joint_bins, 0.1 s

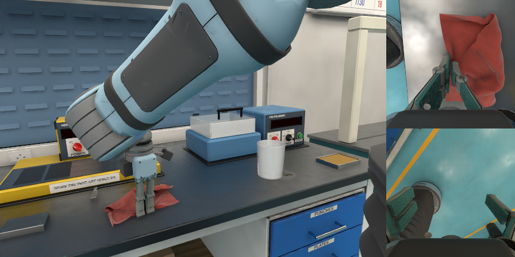R joints 68 21 46 9 -115 -16, 520 -388 200, 0 0 -100, 0 -100 0, 120. L joints 8 58 66 57 -84 125, 308 572 17, 2 3 -100, 57 82 4, 2. Torso joints 363. Camera -171 233 339, 90 37 -21, 37 -93 -4

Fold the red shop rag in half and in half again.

128 128 128 128 128 128 255 129 128 127 128 128 127 0 128
